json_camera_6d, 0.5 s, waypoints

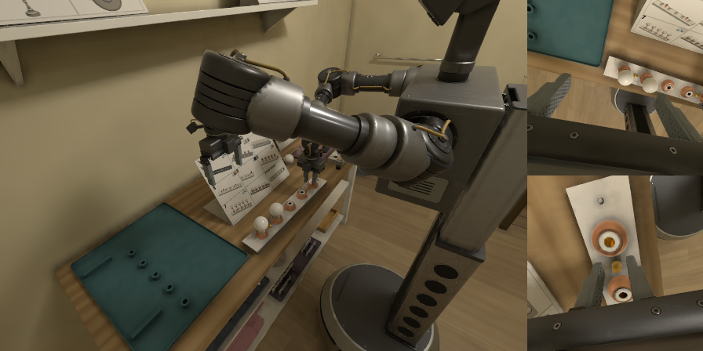R 208 25 1054, 8 80 59, 76 34 -56, 30. L -114 -14 714, 7 81 59, 58 -51 63, 110. Base. Camera 722, -7 -81 -59
{"right": {"position": [0.208, 0.025, 1.054], "rotation": [0.647, -0.489, 0.585, 0.759, 0.337, -0.557], "gripper": 0.030}, "left": {"position": [-0.114, -0.014, 0.714], "rotation": [-0.813, -0.293, 0.503, 0.578, -0.513, 0.635], "gripper": 0.110}, "base": [0.000, 0.000, 0.000]}

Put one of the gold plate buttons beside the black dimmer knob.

{"right": {"position": [0.196, 0.037, 1.048], "rotation": [0.647, -0.486, 0.587, 0.759, 0.339, -0.555], "gripper": 0.030}, "left": {"position": [-0.114, -0.015, 0.714], "rotation": [-0.813, -0.293, 0.503, 0.578, -0.513, 0.635], "gripper": 0.110}, "base": [0.000, 0.000, 0.000]}
